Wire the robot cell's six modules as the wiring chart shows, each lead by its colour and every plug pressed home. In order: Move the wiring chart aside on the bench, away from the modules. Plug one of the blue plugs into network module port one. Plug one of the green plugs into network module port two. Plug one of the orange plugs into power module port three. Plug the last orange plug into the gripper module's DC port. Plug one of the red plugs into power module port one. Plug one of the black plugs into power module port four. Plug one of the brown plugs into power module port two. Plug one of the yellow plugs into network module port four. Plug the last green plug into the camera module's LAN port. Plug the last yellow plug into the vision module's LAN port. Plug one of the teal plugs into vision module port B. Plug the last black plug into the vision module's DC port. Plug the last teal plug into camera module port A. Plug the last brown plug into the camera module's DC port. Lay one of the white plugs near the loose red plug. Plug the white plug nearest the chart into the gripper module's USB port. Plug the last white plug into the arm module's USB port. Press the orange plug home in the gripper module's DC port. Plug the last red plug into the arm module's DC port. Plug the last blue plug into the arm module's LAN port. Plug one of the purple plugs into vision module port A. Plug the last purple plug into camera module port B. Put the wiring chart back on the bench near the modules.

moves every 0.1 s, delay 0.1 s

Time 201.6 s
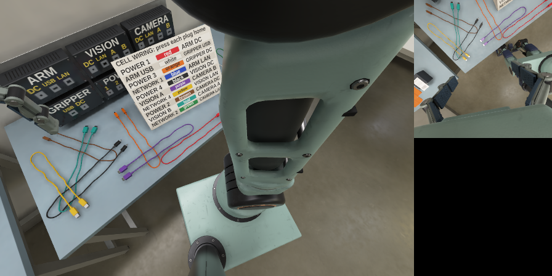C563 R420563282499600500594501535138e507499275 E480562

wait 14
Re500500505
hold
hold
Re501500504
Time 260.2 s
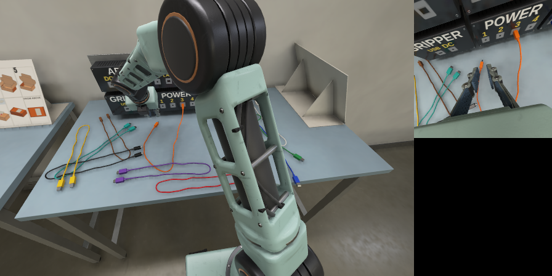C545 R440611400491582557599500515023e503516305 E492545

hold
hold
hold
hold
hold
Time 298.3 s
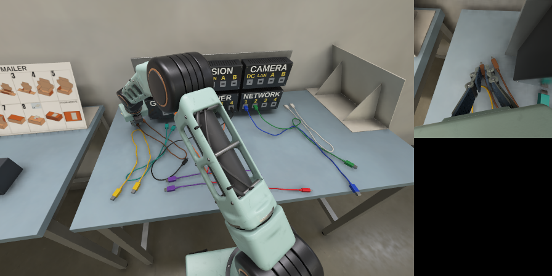C545 R413633413468582547583500556011e490537323 E492545

R505456489500501500500
R509450483
R513448475500501499500
R518451471500502499500
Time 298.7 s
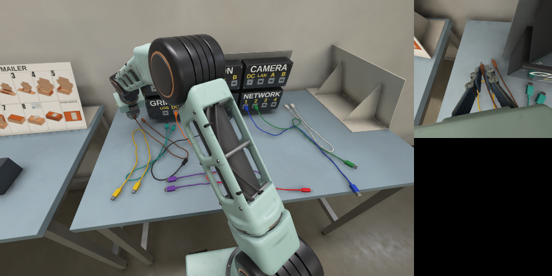C545 R415616408468582548583500556011e495527316 E492545

R530460476499504500500
R543470484499506500500
R554484496499507499500
R560495505499508499500
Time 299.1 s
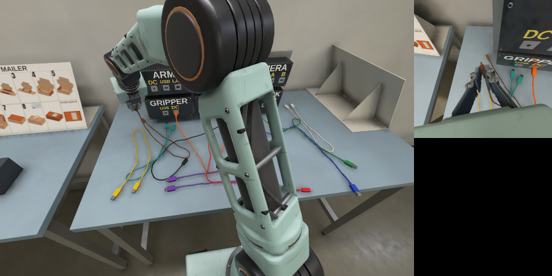C545 R428598398470581550586500551011e506514302 E492545

R563501509498509499500
R562501509499509499500
R560502509499509499500
R561505509499509499500
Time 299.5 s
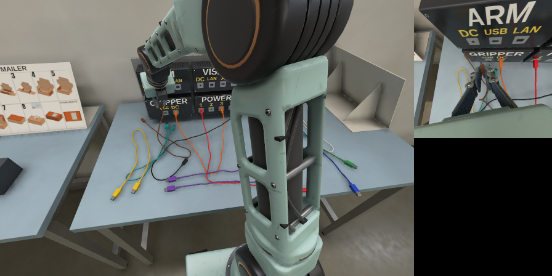C545 R455597401477582552592500540011e516509296 E492545

R560511509499508500500
R558516508499508500500
R556520508500508499500
R556523508500508499500
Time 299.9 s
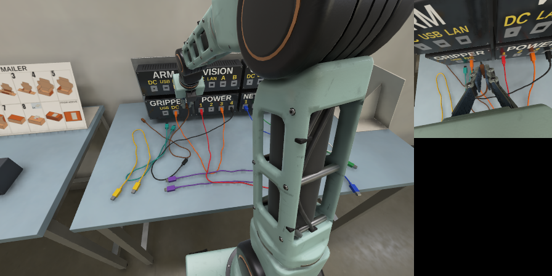C545 R481602405484583553596501528011e522507294 E492545

R554524508499508499500
R547523509499507500500
R529524509500505500500
R511522509
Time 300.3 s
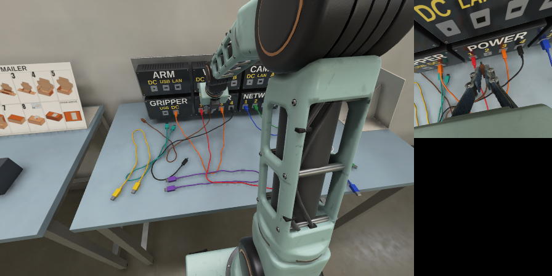C545 R504612409490584554599500517011e527508299 E492545

R500512505
R499503502
hold
R500500500
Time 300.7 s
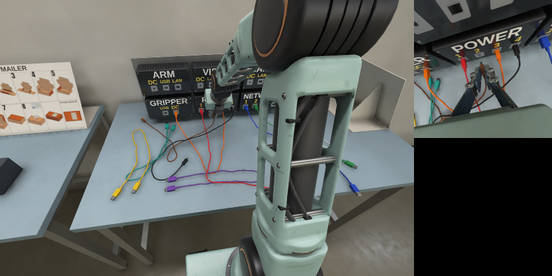C545 R507618412491583555599500515011e526510303 E492545

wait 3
R499500507
R498501513
R498501514
R498500510
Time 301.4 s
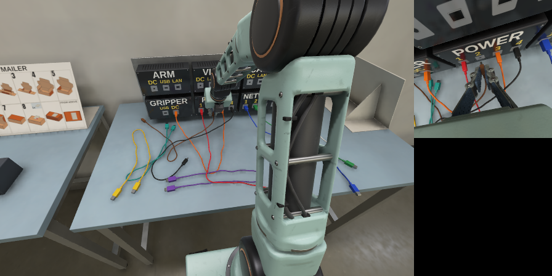C545 R507618415491583555599500515011e526511305 E492545

R499499508
R499500508
R499501507
hold
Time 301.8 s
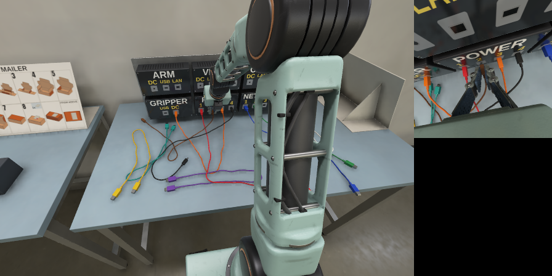C545 R506618418492584554599500515011e526513308 E492545

hold
hold
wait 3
R498501510
R498501515
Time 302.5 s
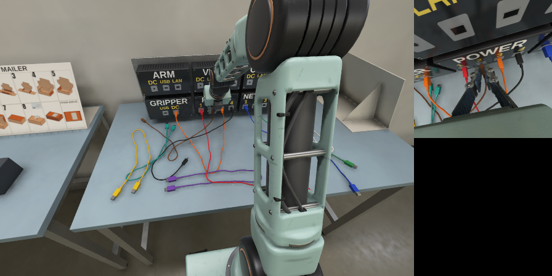C545 R506618419492584554599500515011e526513309 E492545

R498501515
R499500510
R499500506
R499500503
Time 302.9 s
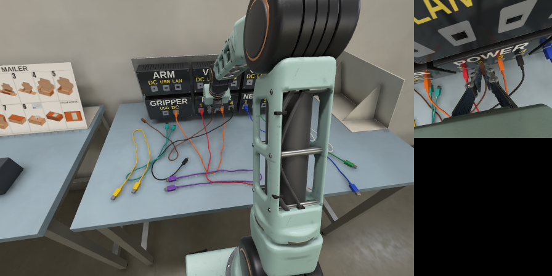C545 R506618420492584553599500515011e526514311 E492545

R500500502
R500500503501500500500
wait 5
R500500502501500500510
R500498499501500500512
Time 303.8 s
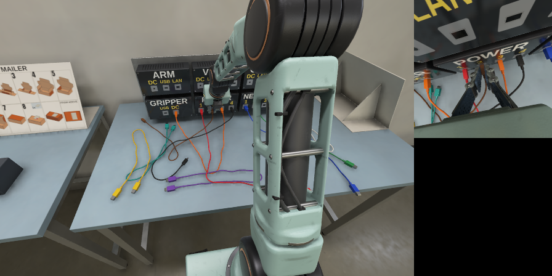C545 R506618420492584554599500515011e526513309 E492545

R501489493500500500500
R500480485500499500500
R494476476500491500500
R486479470500481500500
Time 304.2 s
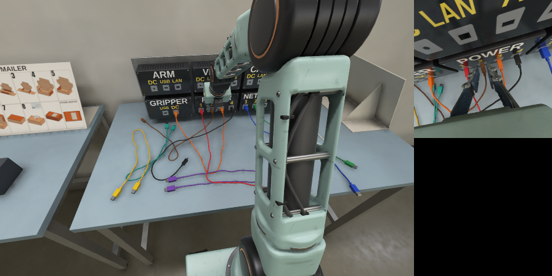C545 R506614417491583555599500516023e526511304 E492545

R480488470500475501500
R475497473500471501500
R473501475500469501500
R473501474500469501503
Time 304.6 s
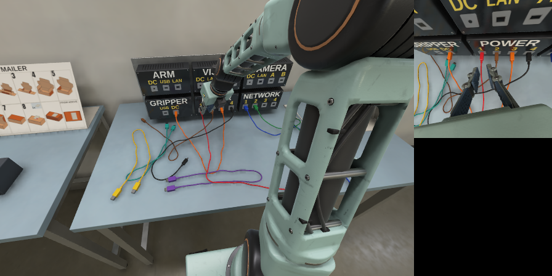C545 R498608404474583549588500548023e535507296 E492545

R474501474500470501500
R474501474499470501500
R474501474499470501500
R474501474500469501500e516508515
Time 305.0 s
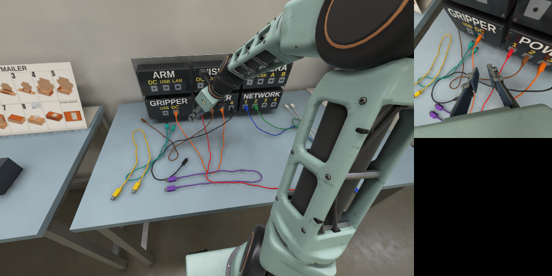C545 R487608392455583532557500582026e542508297 E492545

R474501474500469501500e515510518
R475501475500470501500
R475502474500471501500
R475502473499470501500
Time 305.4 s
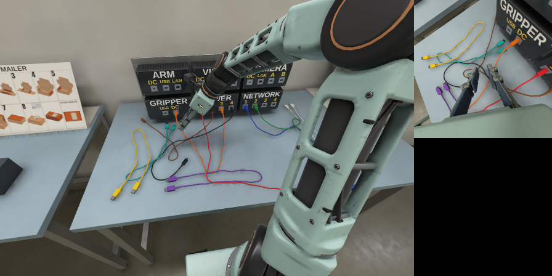C545 R476609381445583509515499599026e547512303 E492545

R475501474499470501500
R475501474500470501500
R476501474500471500500
R476501474500471500500
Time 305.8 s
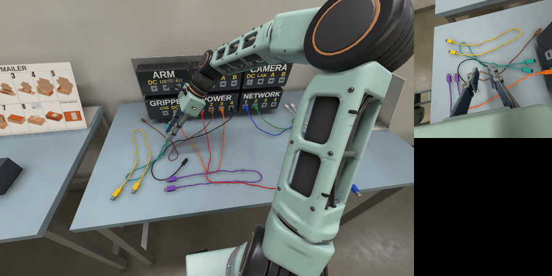C545 R465610369446582483469500595026e548517313 E492545

R476501474499471501500
R476501474499471501500
R476502475500471500500
R476502474500471500503
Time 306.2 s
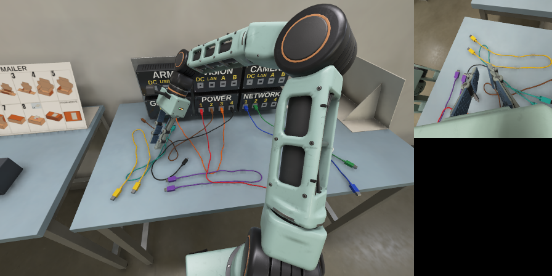C545 R454610357459582460431500572026e541525325 E492545

R476501474500470500500
R477501475500471501500
R481501480499477501500
R487501485499484500500
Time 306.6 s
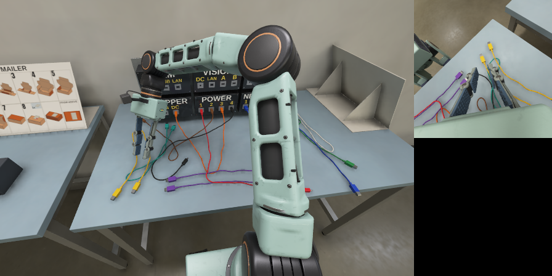C545 R444611346480582447406500535029e528533333 E492545

R494501493500492500500
R498500498
hold
hold
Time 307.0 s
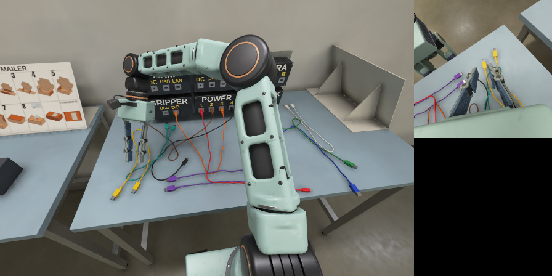C545 R441611342489582444402500520029e522536336 E492545

hold
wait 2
R498513492500501500500
R496527485500502500500
R495536481500502500500
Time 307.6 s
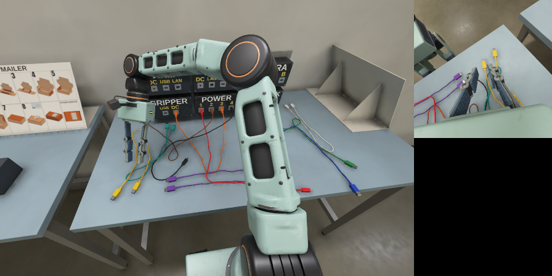C545 R440613340488582444402500521029e522536335 E492545

R496536481500502500500
R497531486
R499525493
R500519499
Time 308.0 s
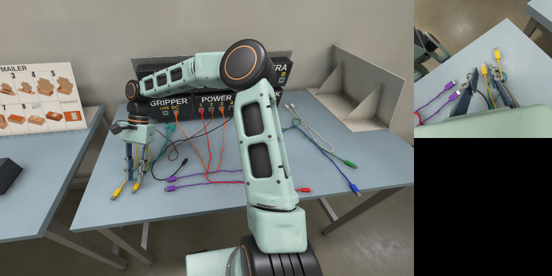C545 R439628333487582444403500523029e522538338 E492545

R500515500
R500508500
R500502500
R500502500501501500500
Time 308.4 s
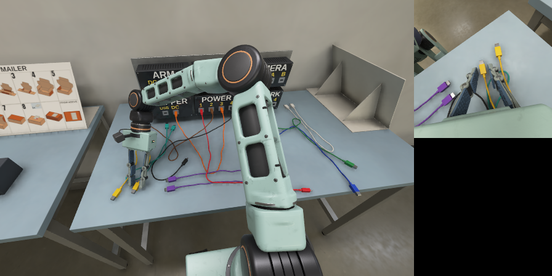C545 R439634332487582444403500523029e521541339 E492545

hold
hold
hold
hold
R500502500500500500490
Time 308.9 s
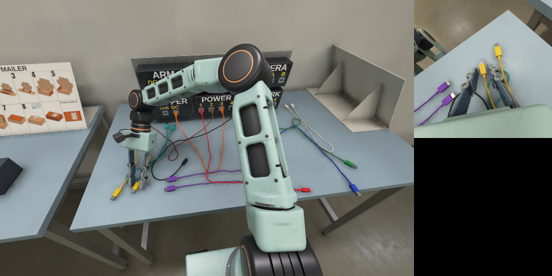C545 R439634333486582444403500524029e521541339 E492545

R500502500500500500490
R500502500500500500490
R499502500500500500477
hold
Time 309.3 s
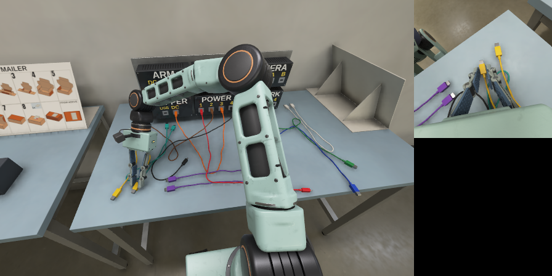C545 R439634333486582444403500524018e521541339 E492545

hold
hold
hold
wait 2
R500486502
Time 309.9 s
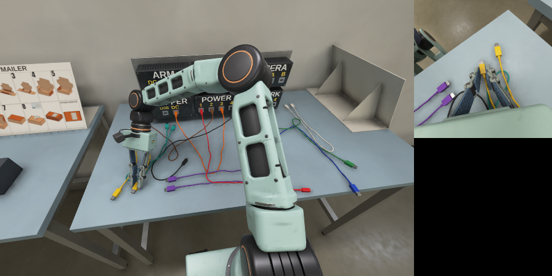C545 R439634333486582444403500524015e521541339 E492545

R503469506500501500500
R513454512500506500500
R525450518500513500500
R536452522499519500500
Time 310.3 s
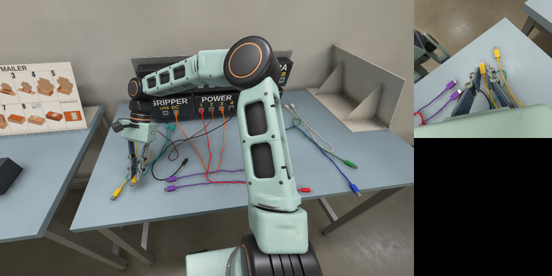C545 R441623335484582445404500528015e526535335 E492545

R542458524498522500500
R544459526498523500500
R546459526499524500500
R546463526499524500500
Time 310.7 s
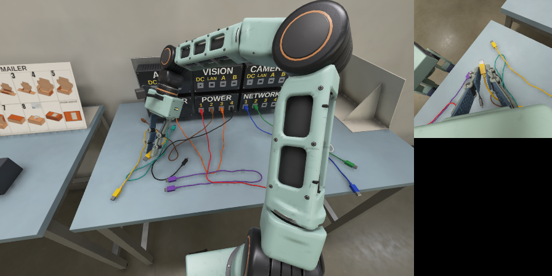C545 R458603346467582453418499557015e542521320 E492545

R548469527499525500500
R550483529499527500500
R554497531499529500500
R555507532499530500500
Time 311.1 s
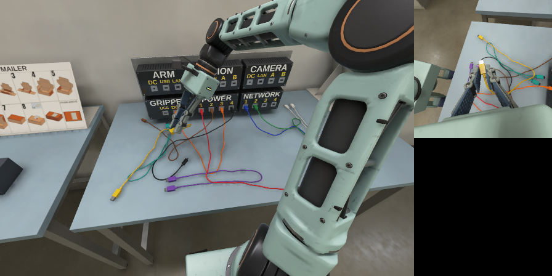C545 R480590358451581469446499584015e551512303 E492545

R555512533500530500500
R555513532500529499500
R557513532500530499500
R556513532500530499500
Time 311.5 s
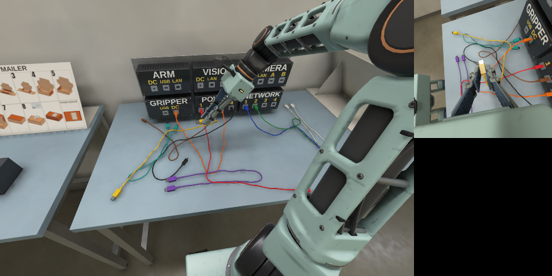C545 R504594373441581493489500599015e556510295 E492545

R555513532500529500500
R555514532501529500500
R556513531501530499500
R557513531500531499500
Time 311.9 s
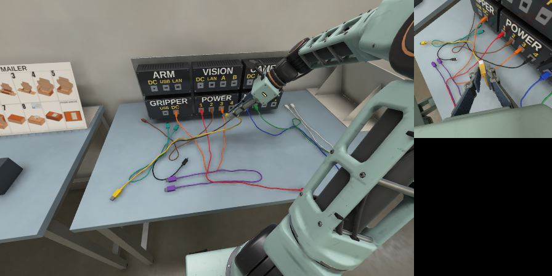C545 R528600387443580519533501594015e560511293 E492545

R557513532500530499500
R557514533500530499500
R555513532501530499500
R555513531501530499500
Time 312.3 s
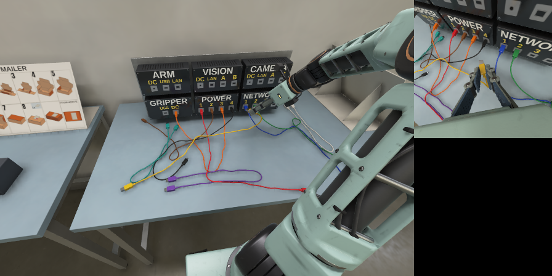C545 R554605402458580542572501570015e564513294 E492545

R556513531501530499500
R555514531500529499500
R549514530500527499500
R531518524501518499500
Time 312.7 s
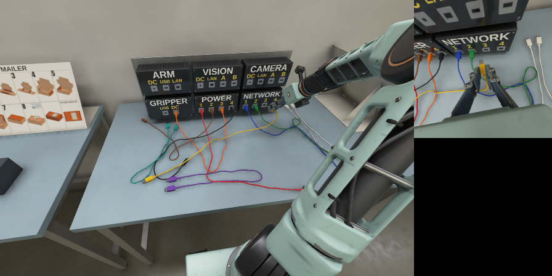C545 R578611415480580556595501532015e567517301 E492545

R511521516501507498500
R501513508
R498504503500501499500
hold
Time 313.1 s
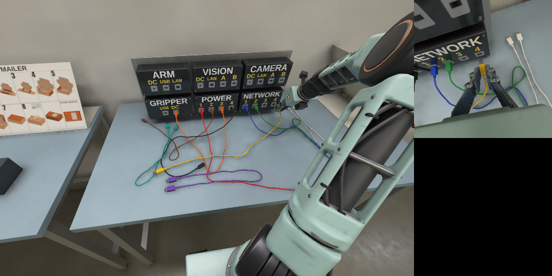C545 R587618423491580559599500515015e568521308 E492545

hold
hold
hold
hold
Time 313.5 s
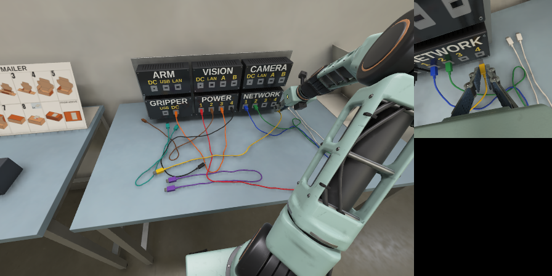C545 R587618423492580559599500515015e567521308 E492545

R500501507502500501500
R499502513503500501500
R500502513
R499500509
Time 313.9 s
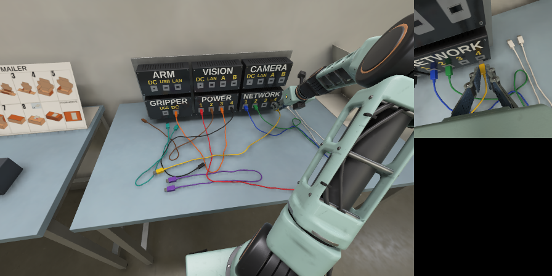C545 R586619427491578561599500515015e569523310 E492545

R499499508
R498500508
hold
R499501504501500499500
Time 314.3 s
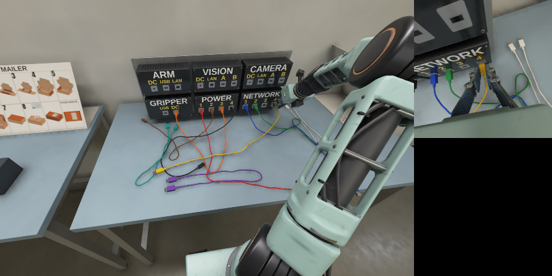C545 R586619430491579561599500515015e568524312 E492545

hold
hold
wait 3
R499500506
R498500510
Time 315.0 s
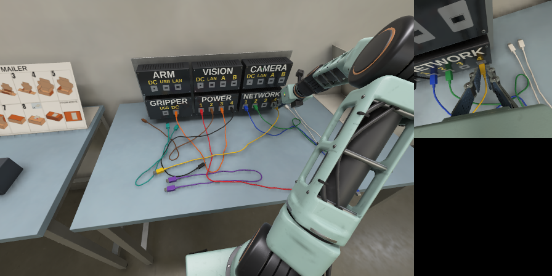C545 R586619430491578562599500515015e568524313 E492545

R498501513
R498501515
R498501511
hold
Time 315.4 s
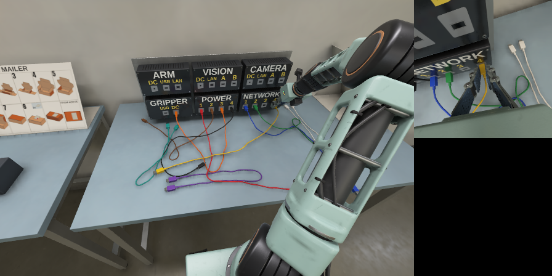C545 R586618432491579560599500515015e568525315 E492545

R499501507
R499501504
R499501503
hold
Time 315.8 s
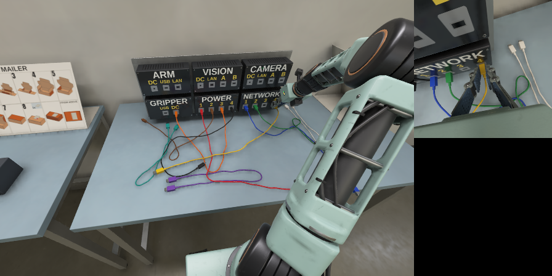C545 R586618431491579561599499515015e568525314 E492545

hold
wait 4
R499501502501500500510
R500500500501500500512
R500495495
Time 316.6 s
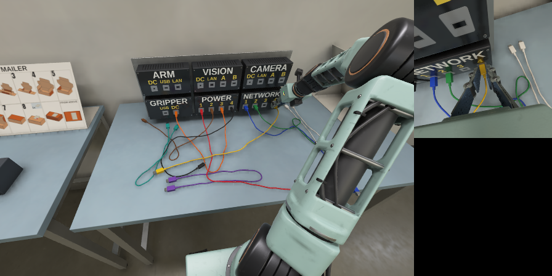C545 R585619431491578562599499515021e568525313 E492545

R502486489500501501500
R505471480500504500500
R509458474499509500500
R513452474499518500500
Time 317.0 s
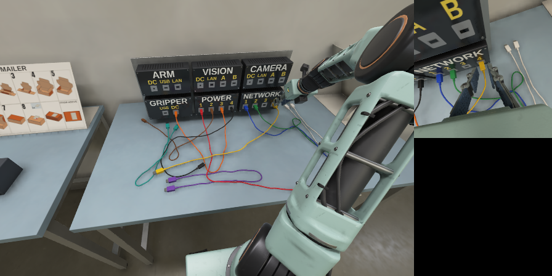C545 R587609425494578562599499510027e565520308 E492545

R517451477499525500500
R518451478498528500500
R520452478498530500503
R520462478499530500500
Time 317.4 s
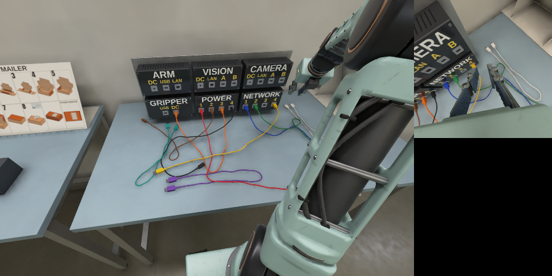C545 R595588414516579559596500473027e549510298 E492545

R520476479499529500500
R519493479499529499500
R518507479499530499500
R518514478499529500500
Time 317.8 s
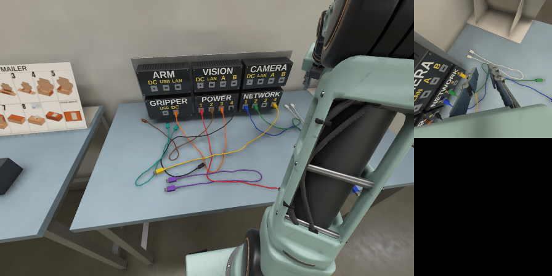C545 R603580405540579546576500435030e540507295 E492545

R519518477499529500500e495506515
R519518477499530500500e497508519
R519517478499529500500
R518518478499529500500
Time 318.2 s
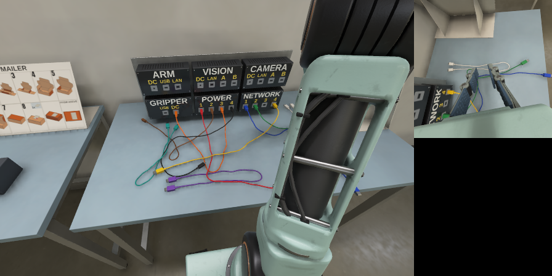C545 R612587395555580524540501408030e537509300 E492545

R517518478499529500500
R517518478499529500500
R518518477500529500500
R517518477500528500500
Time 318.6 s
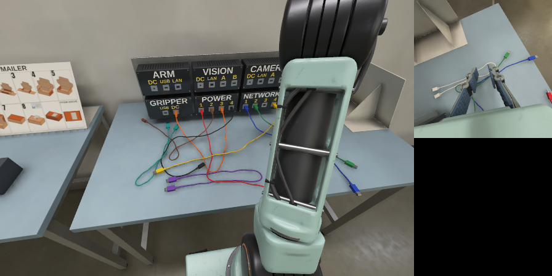C545 R620595385559581498496500400030e536515312 E492545

R517517477500528500500
R517517478500528500500
R517518477500529501500
R517518478500529501500
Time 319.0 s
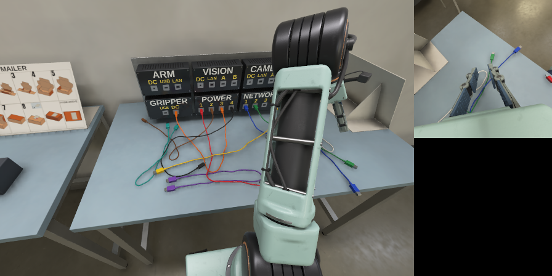C545 R627603375552581473454500411030e540524324 E492545

R516517479500527500500
R513514483500521500500
R509510488500515500500
R505505493500508500500
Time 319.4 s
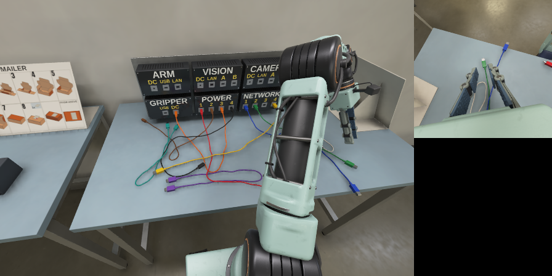C545 R634610367538582457425500434030e549535333 E492545

hold
hold
hold
hold
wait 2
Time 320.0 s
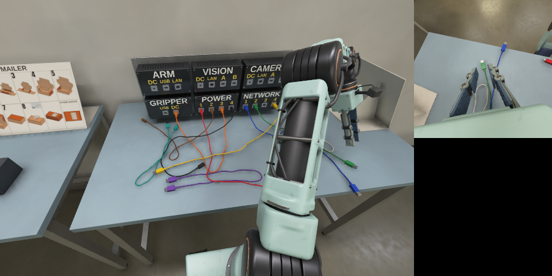C545 R634611366536582455422500437030e551537334 E492545

R505513495500499500500
R510528489500498500500
R513536485500497500500
R513537485501496500500
